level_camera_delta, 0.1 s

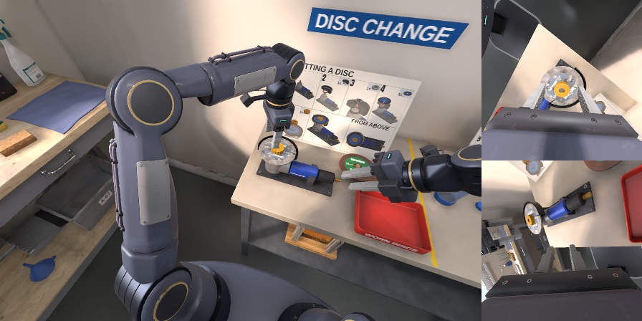R 282 437 291, -54 74 40, 60 67 -44, 30. L 96 439 456, -1 100 0, -17 0 98, 64. Camera 623, 0 77 63, 100 0 0

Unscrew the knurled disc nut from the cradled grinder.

R500500500500500500500 L523507506500508499500
